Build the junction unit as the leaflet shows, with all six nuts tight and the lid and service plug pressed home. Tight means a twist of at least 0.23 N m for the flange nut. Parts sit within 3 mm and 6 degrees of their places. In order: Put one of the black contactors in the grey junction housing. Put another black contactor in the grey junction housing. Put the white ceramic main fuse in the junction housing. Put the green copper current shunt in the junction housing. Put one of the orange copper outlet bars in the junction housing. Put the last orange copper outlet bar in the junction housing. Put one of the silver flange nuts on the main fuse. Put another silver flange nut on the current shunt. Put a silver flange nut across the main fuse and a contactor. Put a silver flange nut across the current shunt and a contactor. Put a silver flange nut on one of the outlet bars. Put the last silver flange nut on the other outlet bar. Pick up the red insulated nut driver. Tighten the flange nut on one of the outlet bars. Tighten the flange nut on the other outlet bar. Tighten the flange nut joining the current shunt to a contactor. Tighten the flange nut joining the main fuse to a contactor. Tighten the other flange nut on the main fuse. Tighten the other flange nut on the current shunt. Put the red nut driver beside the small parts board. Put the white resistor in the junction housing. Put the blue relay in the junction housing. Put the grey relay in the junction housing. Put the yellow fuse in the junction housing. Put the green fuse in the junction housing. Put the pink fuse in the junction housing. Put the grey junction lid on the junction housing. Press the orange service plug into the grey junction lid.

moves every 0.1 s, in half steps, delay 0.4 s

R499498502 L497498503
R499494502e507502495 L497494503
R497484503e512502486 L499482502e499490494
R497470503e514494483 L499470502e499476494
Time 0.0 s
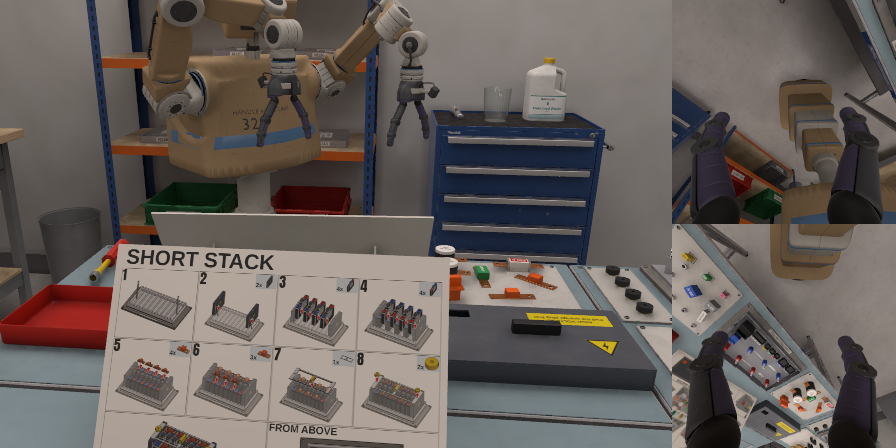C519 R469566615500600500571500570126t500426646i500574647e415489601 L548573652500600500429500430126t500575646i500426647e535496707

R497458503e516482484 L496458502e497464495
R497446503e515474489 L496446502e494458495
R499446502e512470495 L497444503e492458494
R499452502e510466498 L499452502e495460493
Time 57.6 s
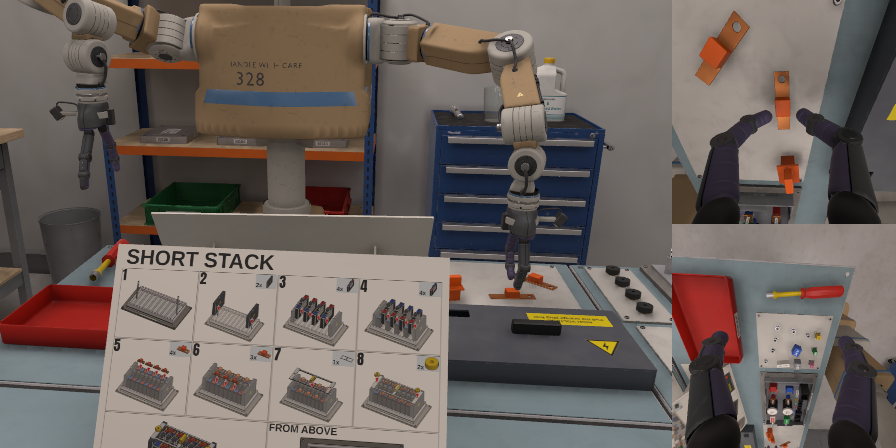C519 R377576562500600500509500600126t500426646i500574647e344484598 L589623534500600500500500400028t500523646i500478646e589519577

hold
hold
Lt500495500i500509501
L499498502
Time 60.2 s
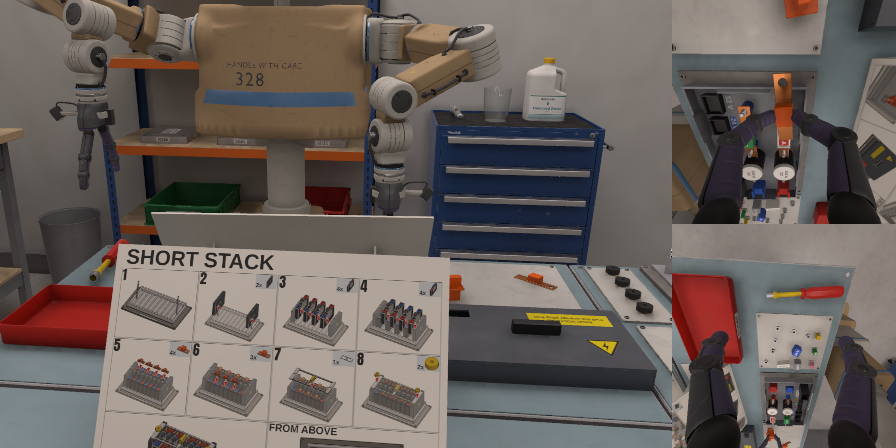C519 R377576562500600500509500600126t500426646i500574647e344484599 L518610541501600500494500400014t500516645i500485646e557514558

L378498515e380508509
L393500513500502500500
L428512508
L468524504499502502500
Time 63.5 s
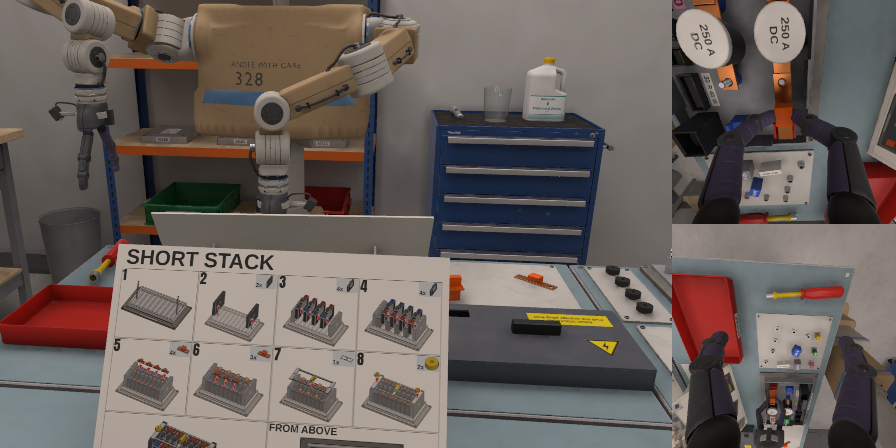C519 R377576562500600500509500600126t500426646i500574647e344484598 L468617546500600500489500401014t500515645i500485646e514522559

L503510503
L503510503
L503506503
L502502501
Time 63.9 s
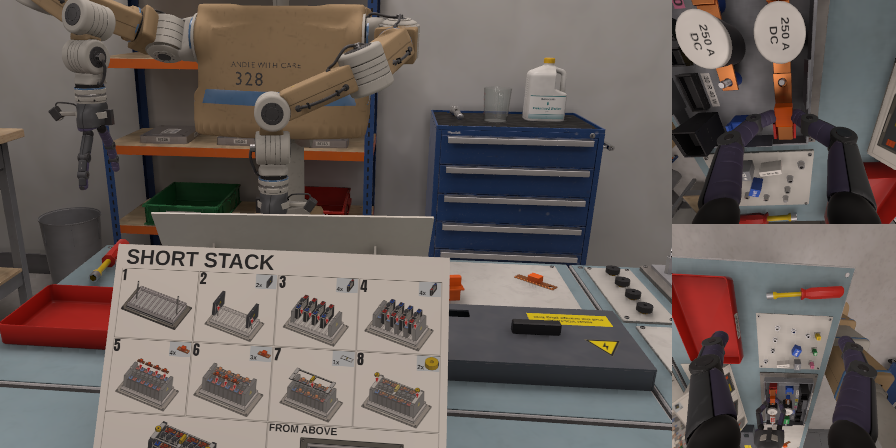C519 R377576562500600500509500600126t500426646i500574647e344484598 L468618546500600500489500401014t500515645i500485646e514522559

hold
hold
L503500503t500479490i500535480
L503498503t500492497i500513495
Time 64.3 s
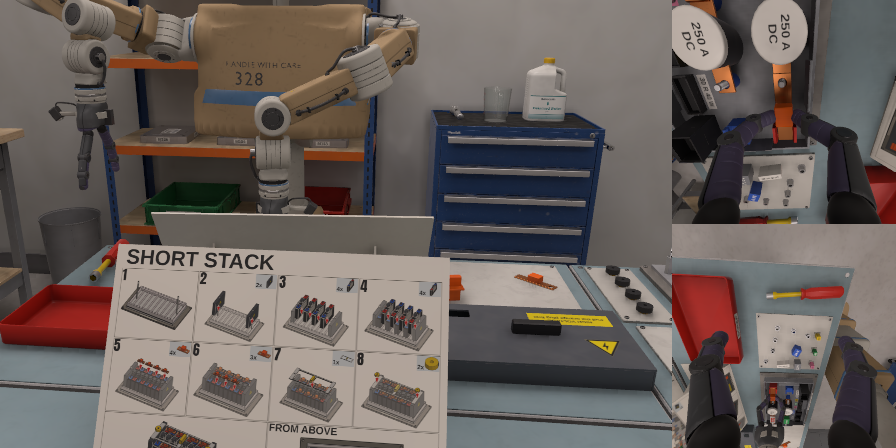C519 R377576562500600500509500600126t500426646i500574647e344484598 L468620546500600500489500401014t500515645i500485646e513523560

Lt500501500i500499500
Lt500503500i500497500
hold
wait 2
Lt500499500
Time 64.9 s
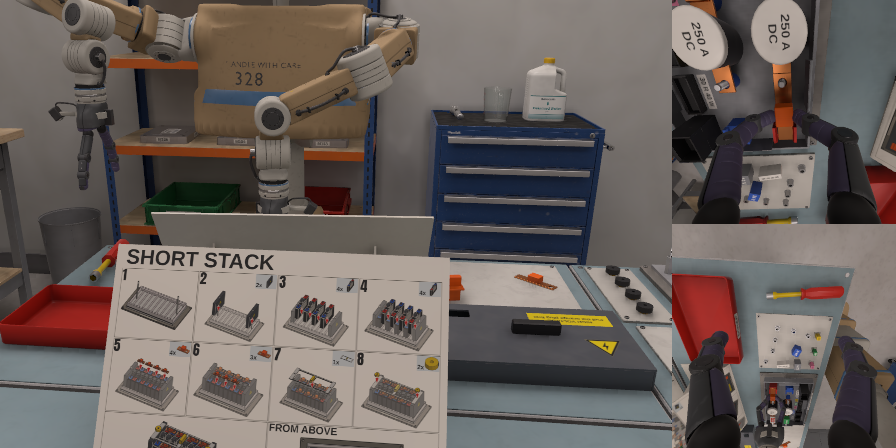C519 R377576562500600500509500600126t500426646i500574647e344484598 L468620546500600500489500401018t500518645i500483646e513523559

L502492504t500501500i500498500
L503474503
L510454503
L540448505500506500500t500501500i500498500
L576452506500510500500t500502500i500498500
L606470507502514501500t500502501
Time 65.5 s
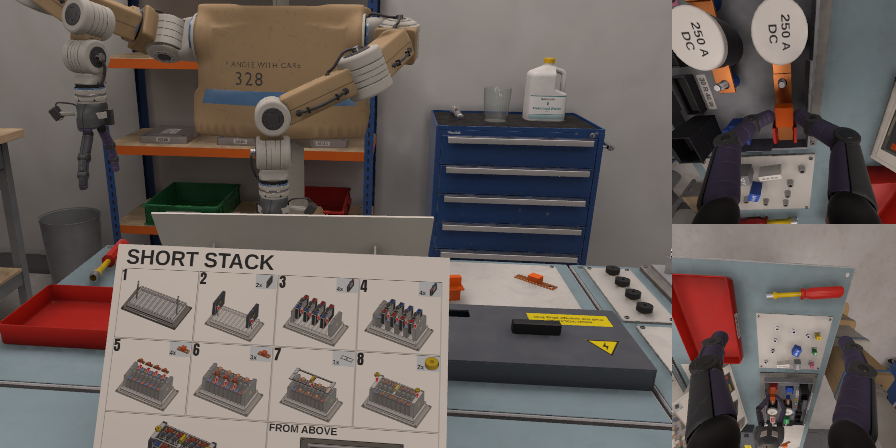C519 R377576562500600500509500600126t500426646i500574647e344484598 L468619546500600500489500401021t500519645i500482646e513523559

L626488508503518500500t500502501
L634498511501520498500i500499500
L634498511501520498500e615482512
L632498511501520498500
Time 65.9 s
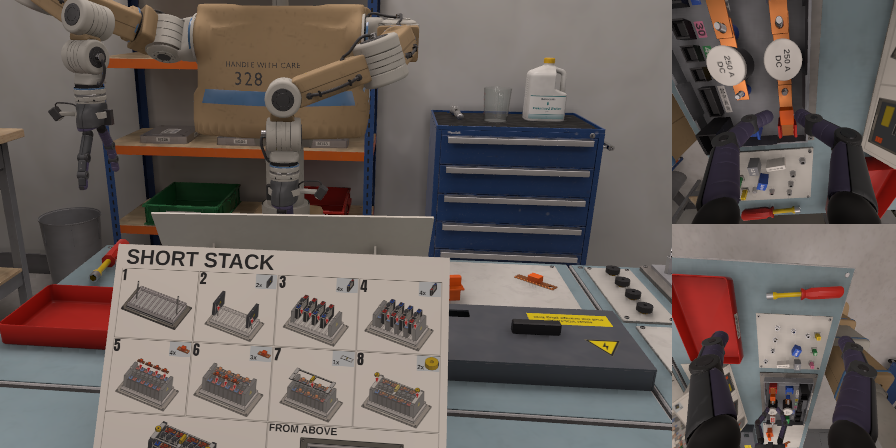C519 R377576562500600500509500600126t500426646i500574647e344484598 L479609546499600499484499401025t500521645i500479646e530516555

L629498508501520498500
L631500508500518500500
L633498509500518500500
L632498511501520498500
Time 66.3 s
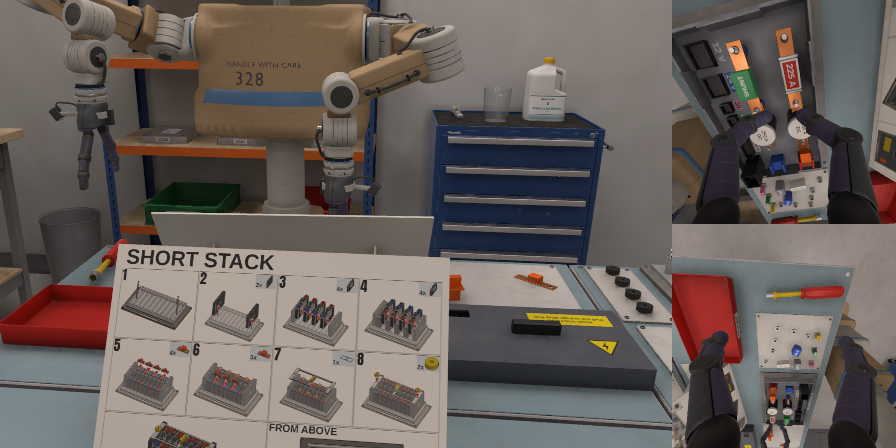C519 R377576562500600500509500600126t500426646i500574647e344484598 L504608547499600499472499404028t500522646i500478646e550513556

L630498509501520498500
L629498508500518500500
L630498507500518500500
L626498508500520497500
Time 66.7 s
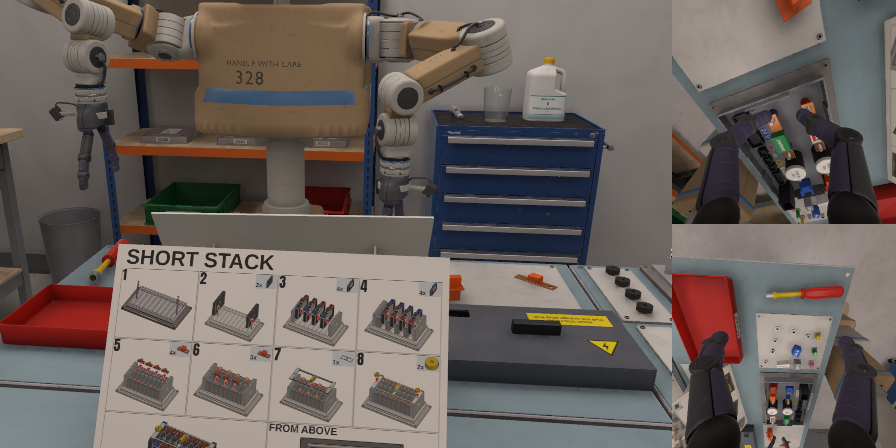C519 R377576562500600500509500600126t500426646i500574647e344484598 L532608548499600499458499409028t500522646i500478646e575511566

L626496508500520497500
L627496510498520499500
L630498509498520499500
L623502509498518499500
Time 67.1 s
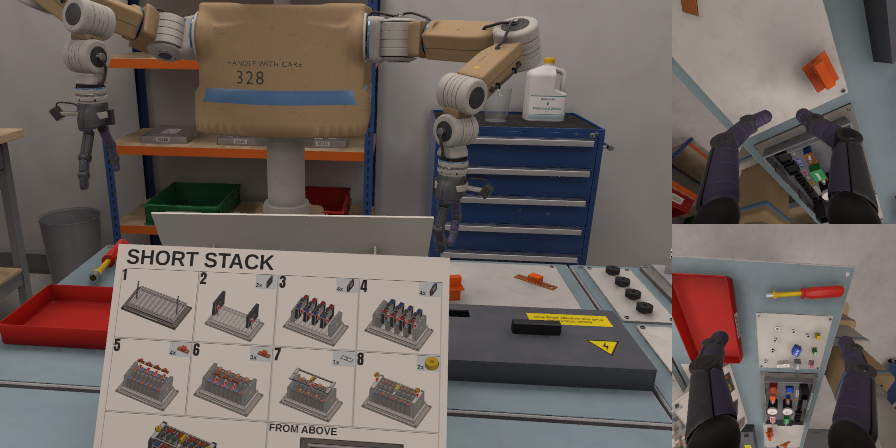C519 R377576562500600500509500600126t500426646i500574647e344484598 L564609550499600500444500417028t500522646i500478646e596510586

L609510507500516497500
L579528506500514497500
L544544503
L517542501500504497500
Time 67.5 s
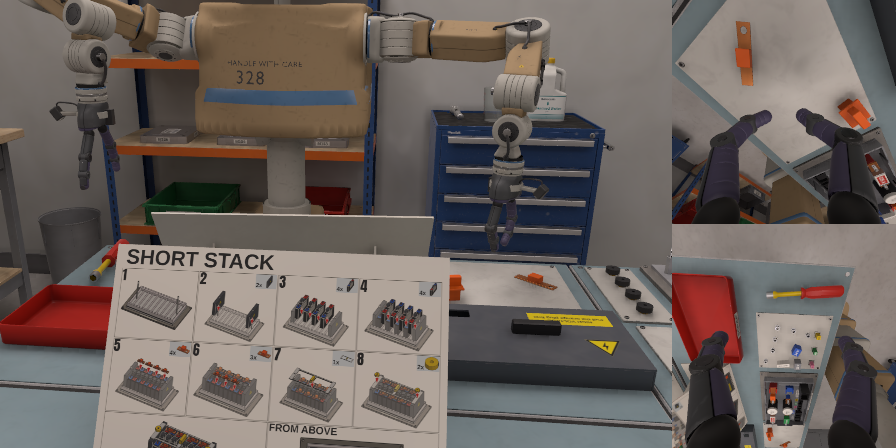C519 R377576562500600500509500600126t500426646i500574647e344484598 L592609551499600500433499426028t500522646i500478646e603511597

L503528503
L497516503
L497508503
L497504503
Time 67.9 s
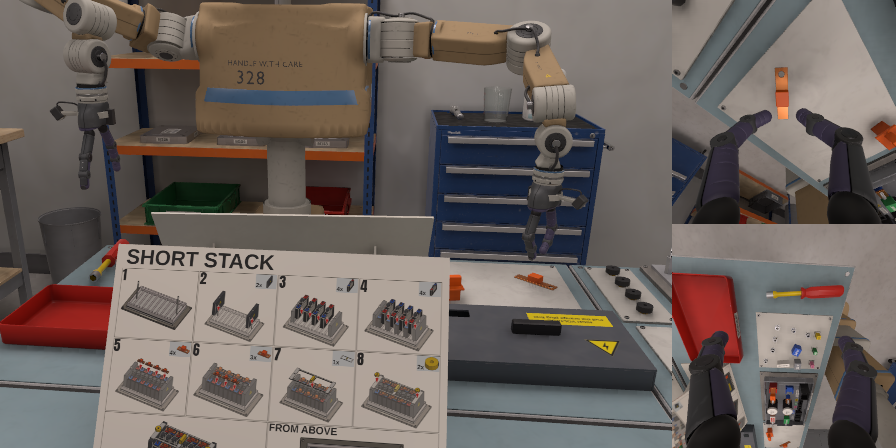C519 R377576561500600500509500600126t500426646i500574647e344484598 L607616552499600501427500431028t500522646i500478646e602514595

hold
hold
hold
hold
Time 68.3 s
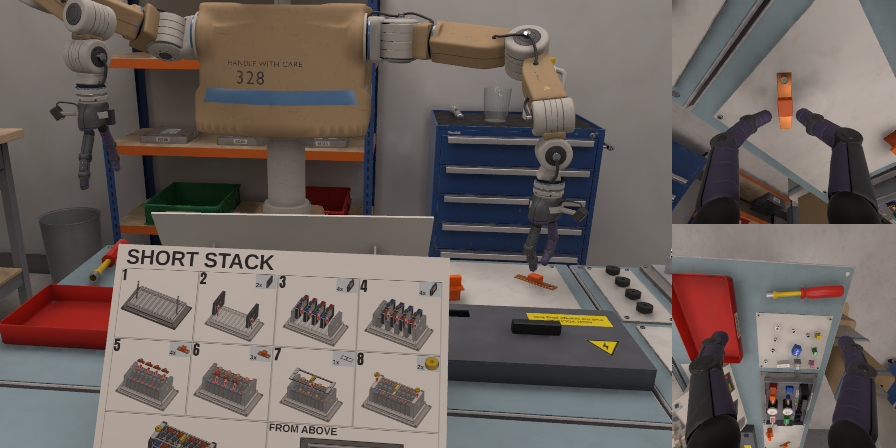C519 R377576562500600500509500600126t500426646i500574647e344484598 L607620552500600501427500432028t500522646i500478646e601516594

hold
L494496501
hold
L496496502
hold
L497496503
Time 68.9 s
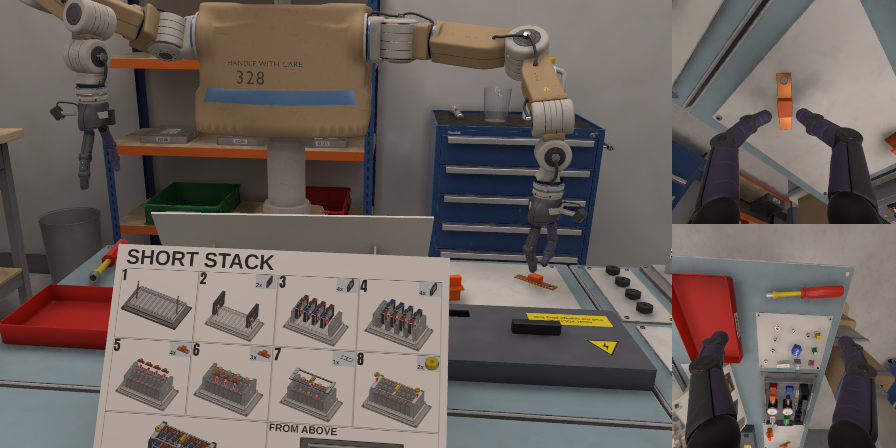C519 R377576562500600500509500600126t500426646i500574647e344484598 L607621552500600500427500432028t500522646i500478646e601516594

hold
L497506503
L497520503
L497526503
L497526503
L497518503499500502500
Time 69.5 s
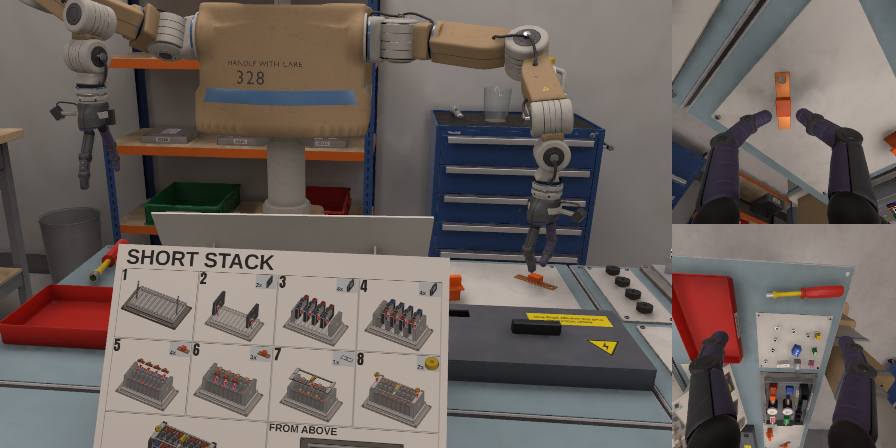C519 R377576562500600500509500600126t500426646i500574647e344484598 L606621552500600500427500432028t500522646i500478646e601516594

hold
hold
Lt500497500i500502500
L497498503t500495500i500505500
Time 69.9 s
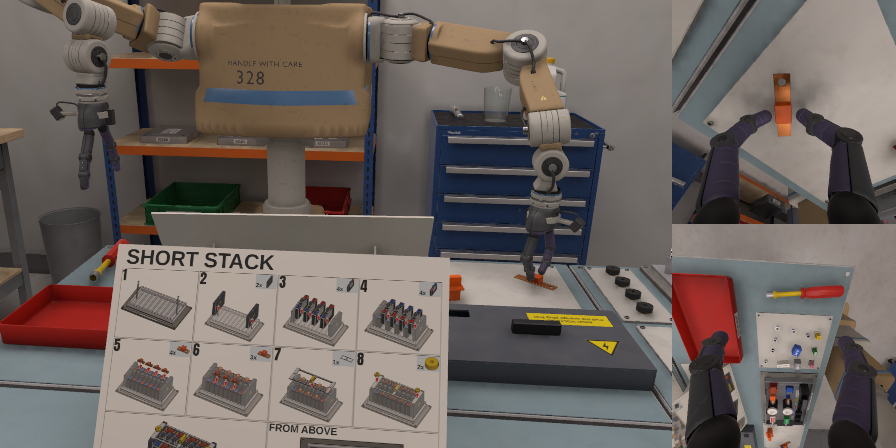C519 R377576561500600500509500600126t500426646i500574647e344484598 L606627552500600501427500432028t500522646i500478646e600519592

Lt500495500
Lt500495500i500505500
Lt500495500i500505500
L499492502t500494498i500508497
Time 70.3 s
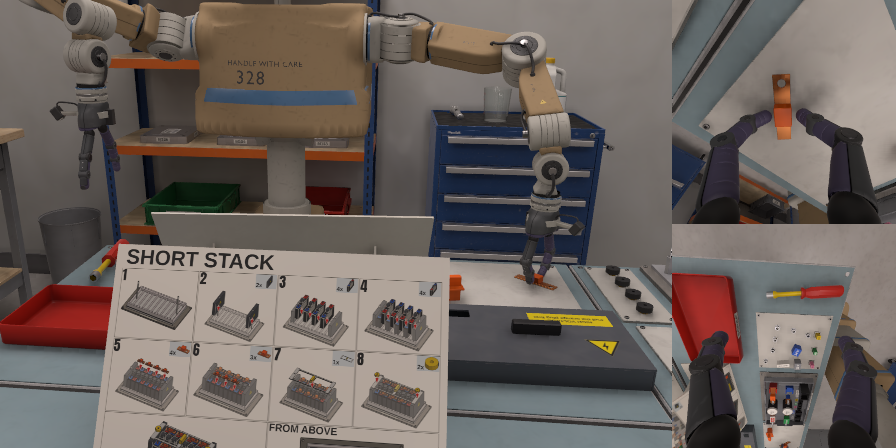C519 R377576562500600500509500600126t500426646i500574647e344484598 L606627552499600500427499432026t500521646i500478646e600519592

L500476503t500483492i500525488
L497454503t500473485i500539476
L487428503500498500500t500472483i500541474
L473414504500496500500t500471483i500542473
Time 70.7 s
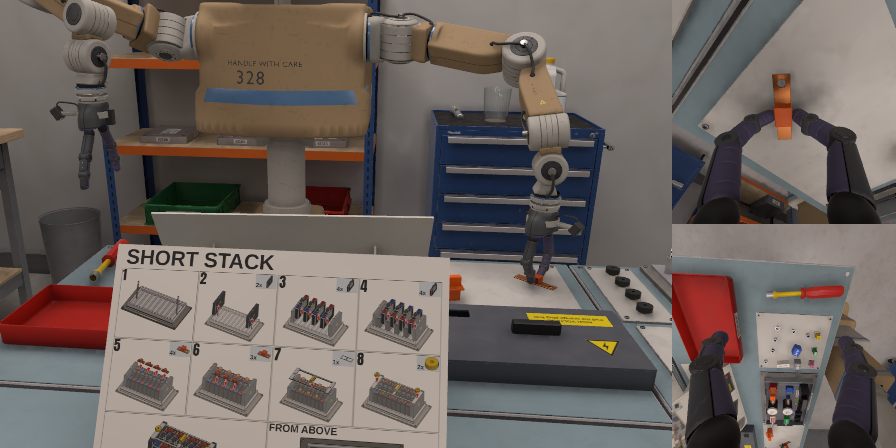C519 R377576562500600500509500600126t500426646i500574647e344484598 L606627552499600500427500432018t500516647i500482647e600519592

L434434505500490500500
L397464508501486498500t500472484
L377484510503482500500
L372494510502480501500
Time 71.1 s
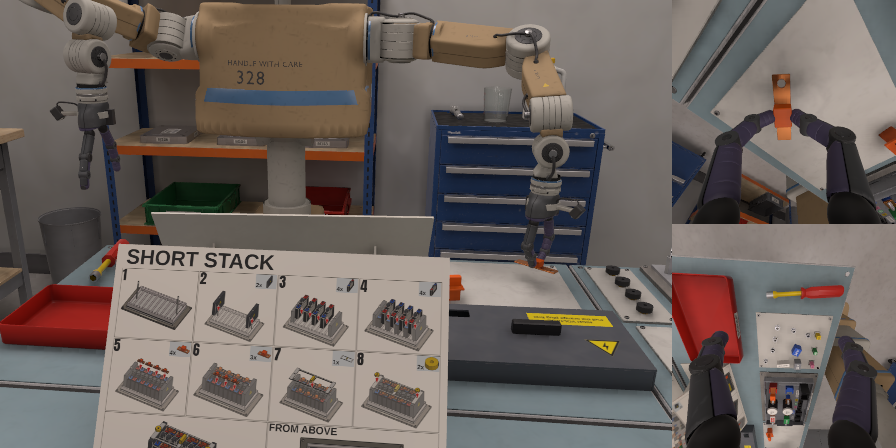C519 R377576562500600500509500600126t500426646i500574647e344484598 L604614552499600499428499431014t500514645i500483646e603513598

L370498512502480501500
L373498512502482501500
L373496512502482501500
L373496512500480503500e442504423
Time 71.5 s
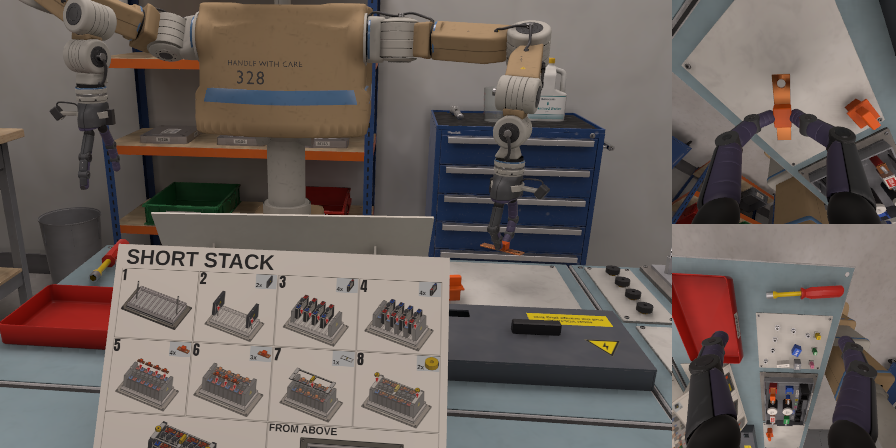C519 R377576561500600500509500600126t500426646i500574647e344484598 L580610554500600500437500422014t500514645i500483646e602512595

L372496510500480503500e430500418
L373496512502480501500
L376496511500480500500
L375498510500480500500
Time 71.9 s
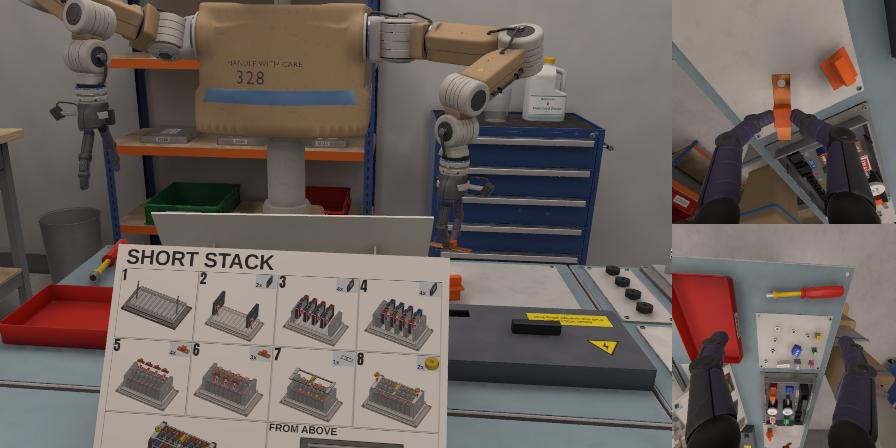C519 R377576562500600500509500600126t500426646i500574647e344484598 L552610556500600500449500414014t500514645i500483646e592514580

L375498510502480501500
L376496511500480503500e382496451
L375498513500482503500e376494462
L377498510500482500500e373502475
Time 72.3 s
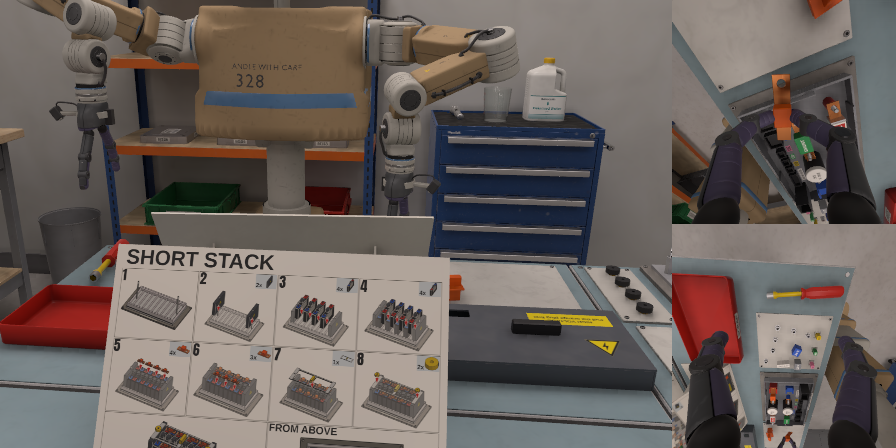C519 R377576562500600500509500600126t500426646i500574647e344485599 L525610558501600500462500408014t500514645i500483646e571516563

L376498511500480500500e378508487
L379496511500482503500e382494498
L387498510499482502500e384492508
L406500507499484502500
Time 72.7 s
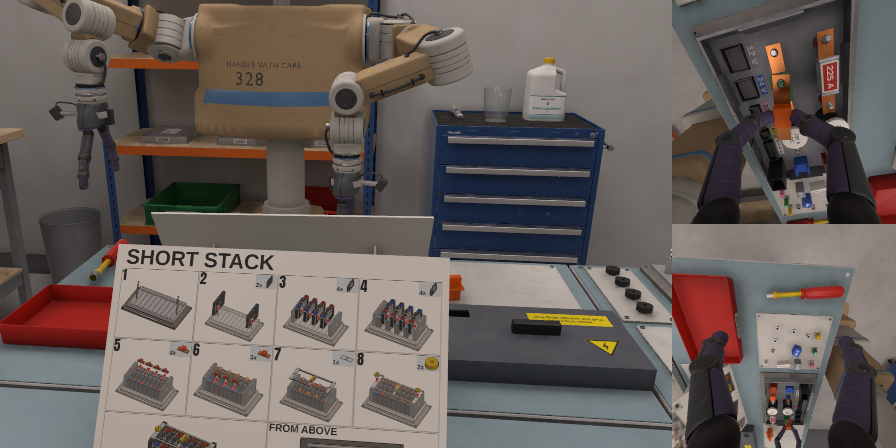C519 R377576562500600500509500600126t500426646i500574647e344484598 L498610560500600500475500403014t500514645i500483646e544516555

L441512505
L473524504499496502500
L493518502i500543472
hold
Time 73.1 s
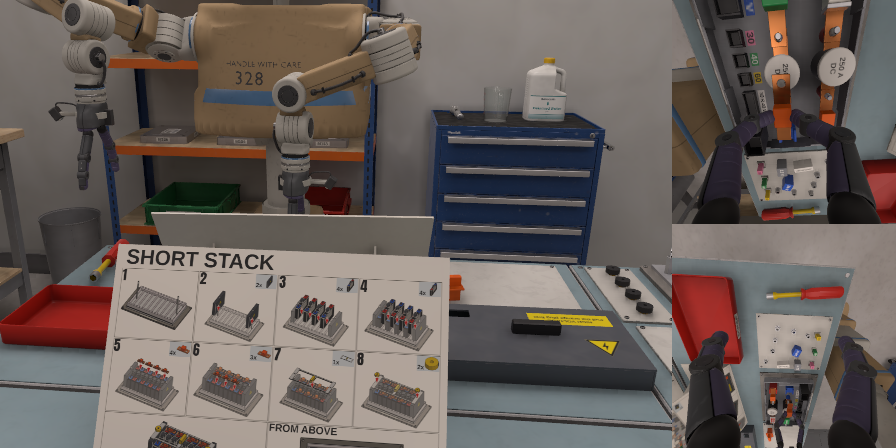C519 R376576562500600500509500600126t500426646i500574647e344484598 L473610562500600501488501401014t500514645i500483646e520516557

hold
hold
hold
hold
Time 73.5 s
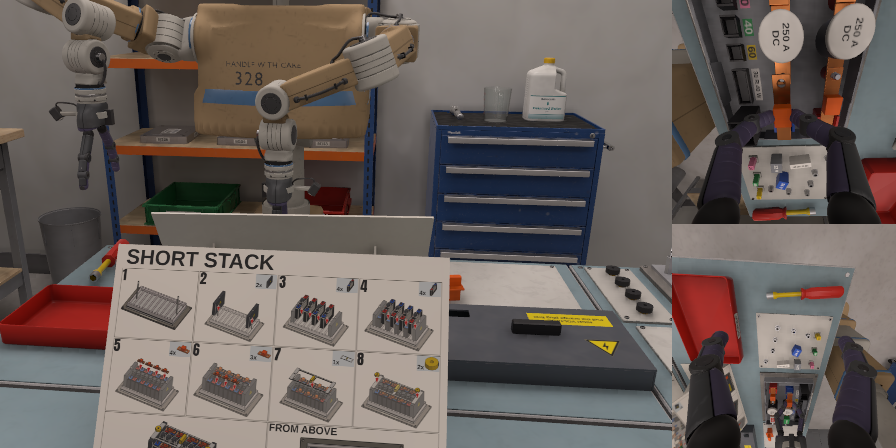C519 R377576562500600500509500600126t500426646i500574647e344484598 L470614562500600500490500400014t500514645i500483646e516519558

L506498502
L507498504
L506498502
hold
hold
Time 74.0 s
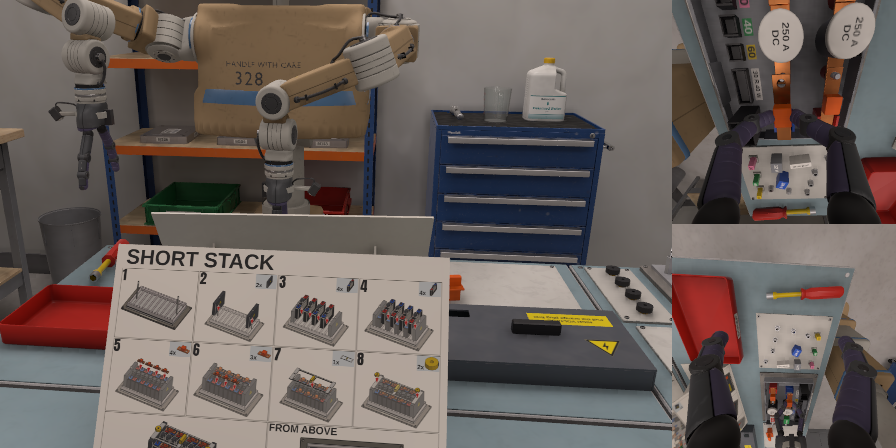C519 R377576562500600500509500600126t500426646i500574647e344484598 L470614562500600500490500400014t500514645i500483646e517519558

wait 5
L502498501
L503500500500502500500
L503506500
L502508501
L500508503
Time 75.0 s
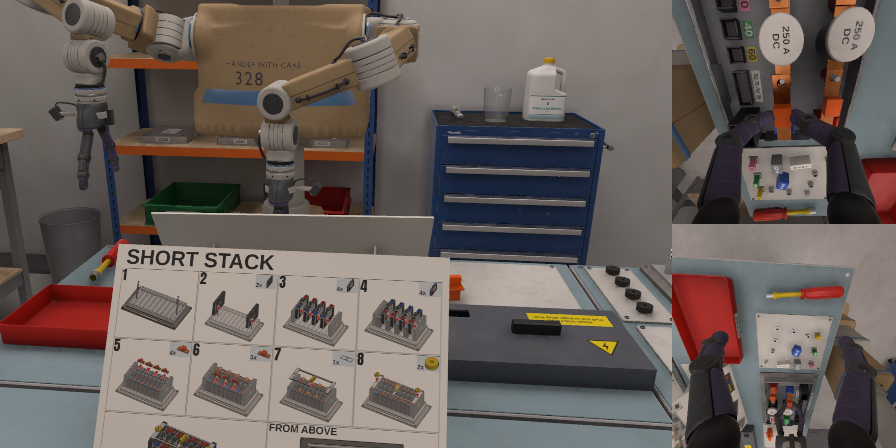C519 R377576562500600500509500600126t500426646i500574647e344484598 L470614562500600500490500400014t500514645i500483646e517519558

L502508504
L503506503
L503504503
hold
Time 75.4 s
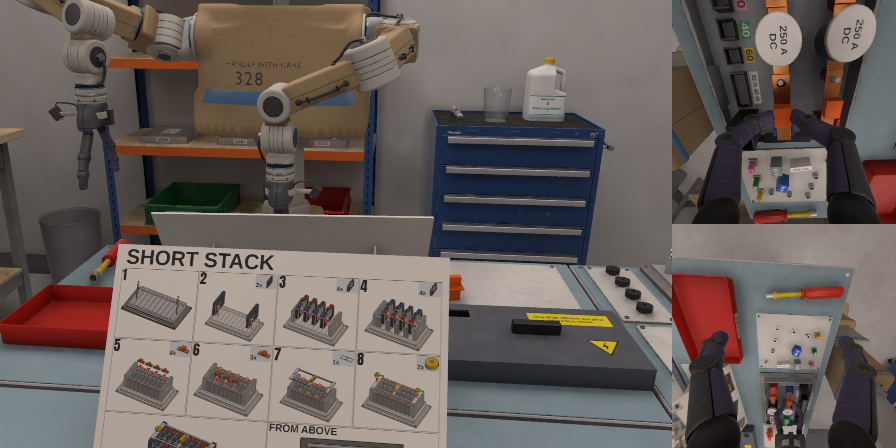C519 R377576562500600500509500600126t500426646i500574647e344484598 L470616561500600500489500401014t500514645i500483646e516520558

hold
hold
L502504501
L502510501
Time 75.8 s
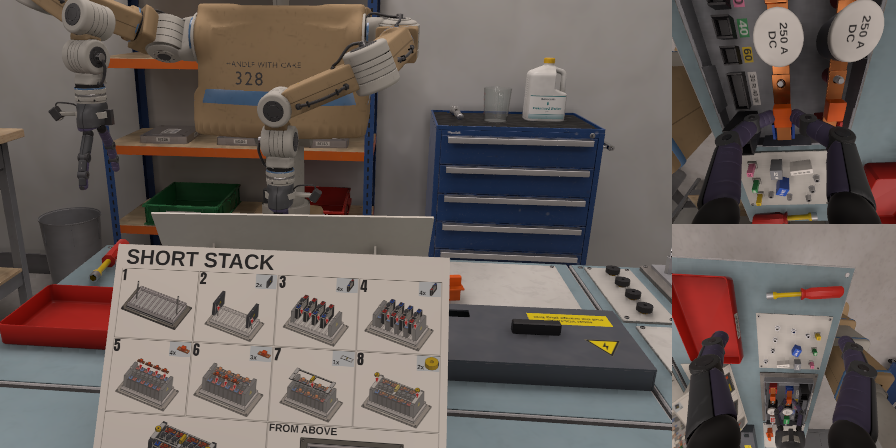C519 R377576562500600500509500600126t500426646i500574647e344484598 L470617562500600500489500401014t500514645i500483646e516521558

L503512503
L503508503
hold
hold
Lt500485494i500525489
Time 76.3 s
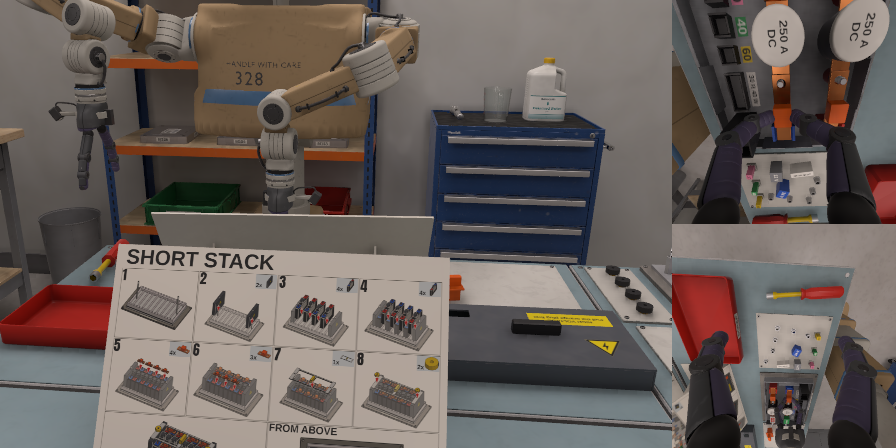C519 R377576562500600500509500600126t500426646i500574647e344484598 L470619562500600500489500401014t500514645i500483646e516522558

L503498503t500499500i500501500
Lt500502500i500498500
Lt500502500i500497500
Lt500501499
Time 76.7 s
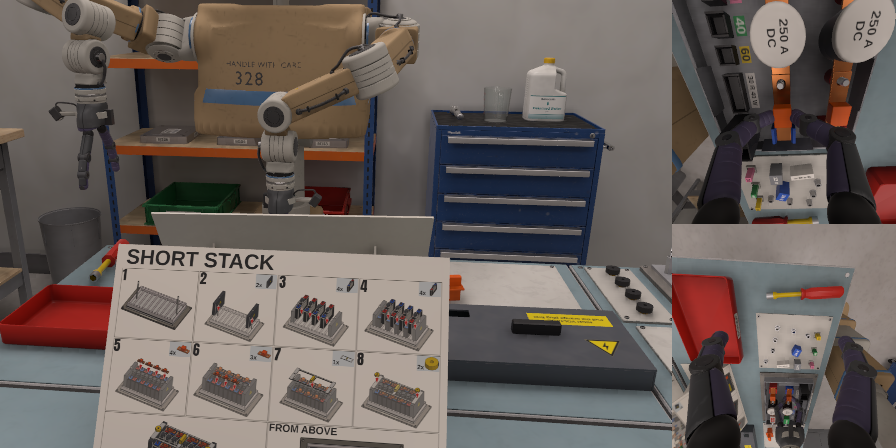C519 R377576562500600500509500600126t500426646i500574647e344484598 L470620562500600500489500401014t500514645i500483646e516523558

hold
hold
hold
R492510494500494500500t500505500i500494500 L502472501
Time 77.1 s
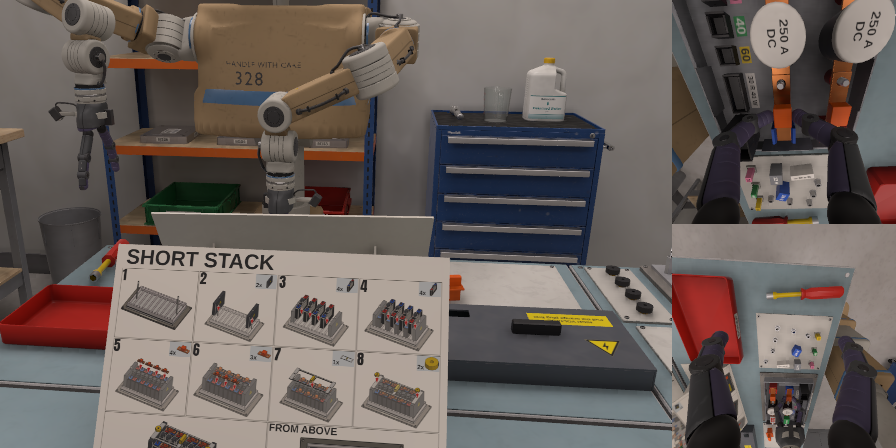C519 R377576562500600500509500600126t500426646i500574647e344484598 L470620562500600500489500401020t500517645i500480646e516523558

R481524482500488500500t500512500i500488500 L504446501i500501500
R470538470500480500500e498534483 L517422498t500501500
R460552461499472502500t500510500i500489500e498546480 L536406494t500502501e536422488
R450562453497468500500t500507500i500489500e501554477 L571416486t500503501i500499500e566416490
R446566450497466500500t500506500i500489500e506556474 L603434482
R450560453497468500500t500505500i500489500e508558475 L620446478
